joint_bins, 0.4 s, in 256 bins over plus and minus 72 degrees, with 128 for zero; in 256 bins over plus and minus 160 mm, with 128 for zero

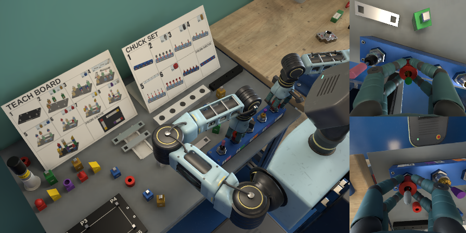R joints 58 83 -64 142 83 -89 -27, 317 -264 86, 1 0 -100, 9 100 0, 12, tips 19 -14 130, 19 14 131, -19 15 130, -19 -14 131. L joints 86 13 -92 114 -95 89 27, 316 -35 86, 0 0 -100, 28 -96 0, 4, tips 20 10 127, 19 -10 128, -19 -14 129, -19 15 130. Torso joints 726. Base. Camera -25 554 1119, 44 -37 -82, -64 -77 0

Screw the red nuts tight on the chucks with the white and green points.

126 127 130 128 128 127 210 0 128 128 128 128 128 128 128 128 128 128 128 128 130 128 126 128 129 126 46 0 128 128 129 128 127 128 128 128 128 128 129 129 128 128 128 128
